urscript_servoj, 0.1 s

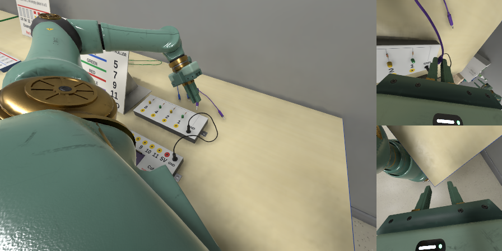R joints 66 80 -42 136 138 -104 -2, 367 -261 184, 0 35 -94, 100 0 0, 40. L joints 76 91 -76 104 148 -78 48, 430 393 110, 10 -61 -78, 40 -70 59, 9. Torso joints 217. Base. Head 55 52. Camera 164 62 492, 35 50 -79, 82 -57 0
servoj([1.1573, 1.3878, -0.7279, 2.3761, 2.4070, -1.8071, -0.0403]) # right
rq_move(162) # right
servoj([1.3324, 1.5881, -1.3230, 1.8083, 2.5840, -1.3580, 0.8409]) # left
rq_move(234) # left
set_torso([0.217])
set_base([0.000, 0.000, 0.0000])
set_head([0.9604, 0.9082])

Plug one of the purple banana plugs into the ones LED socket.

servoj([1.3255, 1.6500, -1.3304, 1.8750, 2.5449, -1.2910, 0.6928]) # left
rq_move(255) # left
set_base([0.000, 0.000, -0.0001])
